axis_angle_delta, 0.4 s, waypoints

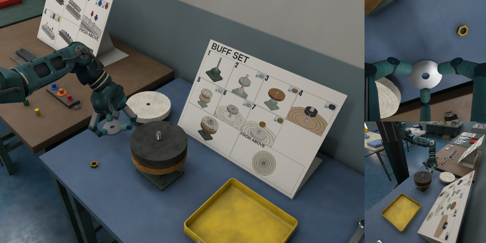R 440 228 68, 0 -1 -100, -89 45 0, 47, tips 0 -32 139, 27 15 138, -28 16 139. Base. Camera 384 -525 726, 26 71 -65, 94 -33 2

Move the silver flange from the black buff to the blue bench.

position: 0.1 0.0 -6.3; rotation: 0.75 -0.58 0.33 0.3; gripper: 3.2; thumb: 0.0 1.0 -0.4; index: -1.3 -0.7 -0.7; middle: 1.4 -0.8 -0.7
base: 0.0 0.0 0.0
